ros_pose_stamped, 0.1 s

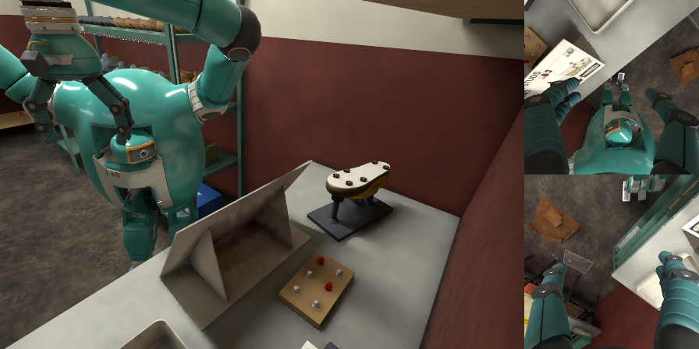R 364 -306 468, 0 0 -100, 0 100 0, 126, tips 0 -75 146, 12 74 147, -12 74 147. L 425 84 427, 1 0 -100, 4 -100 0, 94, tips 0 58 146, 12 -53 147, -12 -53 147. Base. Camera 850 334 600, -86 8 -51, 7 100 4
right_pose: {position: {x: 0.3644, y: -0.3062, z: 0.4677}, orientation: {x: 0.000, y: 1.000, z: 0.000, w: 0.001}}
right_gripper: {position: 0.1261}
right_thumb: {thumb_x: 0.0000, thumb_y: -0.0749, thumb_z: 0.1456}
right_index: {index_x: 0.0115, index_y: 0.0736, index_z: 0.1467}
right_middle: {middle_x: -0.0115, middle_y: 0.0736, middle_z: 0.1467}
left_pose: {position: {x: 0.4253, y: 0.0845, z: 0.4271}, orientation: {x: -1.000, y: -0.020, z: -0.003, w: 0.000}}
left_gripper: {position: 0.0938}
left_thumb: {thumb_x: 0.0000, thumb_y: 0.0580, thumb_z: 0.1460}
left_index: {index_x: 0.0115, index_y: -0.0529, index_z: 0.1469}
left_middle: {middle_x: -0.0115, middle_y: -0.0529, middle_z: 0.1469}
base: {forward: 0.0000, left: 0.0000, turn_left: 0.000}

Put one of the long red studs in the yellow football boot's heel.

right_pose: {position: {x: 0.3647, y: -0.3059, z: 0.4676}, orientation: {x: 0.000, y: 1.000, z: 0.000, w: 0.001}}
left_pose: {position: {x: 0.4169, y: 0.1339, z: 0.4104}, orientation: {x: -1.000, y: -0.028, z: 0.000, w: 0.000}}
left_gripper: {position: 0.0791}
left_thumb: {thumb_x: 0.0000, thumb_y: 0.0515, thumb_z: 0.1460}
left_index: {index_x: 0.0115, index_y: -0.0420, index_z: 0.1469}
left_middle: {middle_x: -0.0115, middle_y: -0.0420, middle_z: 0.1469}
